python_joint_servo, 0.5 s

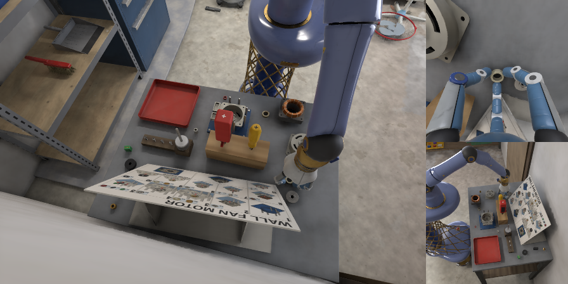R joints -10 59 0 82 -1 38 12, 591 97 15, 1 0 -100, 100 -3 1, 25, tips 0 -20 147, 18 10 147, -18 11 147. Torso joints 594. Base. Camera 823 -60 688, -41 -14 -90, -23 97 -5
arm.servo_j([-0.177, 1.030, 0.007, 1.436, -0.010, 0.669, 0.216])
arm.gripper.move(0.025)
arm.move_thumb(0.000, -0.020, 0.147)
arm.move_index(0.018, 0.010, 0.147)
arm.move_middle(-0.018, 0.011, 0.147)
torso.move(0.594)
base.move(0.000, 0.000, 0.000)

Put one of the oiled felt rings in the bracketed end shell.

arm.servo_j([-0.177, 1.012, 0.008, 1.445, -0.009, 0.679, 0.215])
arm.gripper.move(0.006)
arm.move_thumb(0.000, -0.016, 0.146)
arm.move_index(0.013, 0.008, 0.145)
arm.move_middle(-0.014, 0.008, 0.145)
